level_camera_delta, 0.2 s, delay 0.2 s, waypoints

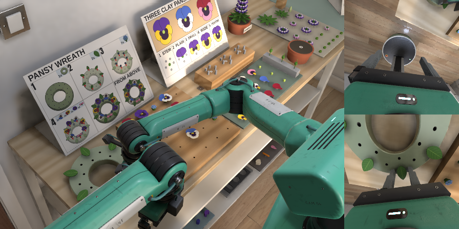R -74 977 651, -1 100 0, 33 0 94, 37. L 8 787 419, 1 100 -1, 53 0 85, 110. Base. Camera 1019, 3 72 69, 100 -4 0

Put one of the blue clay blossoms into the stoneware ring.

R501484501500500500500 L501500500501500501500 B501500500
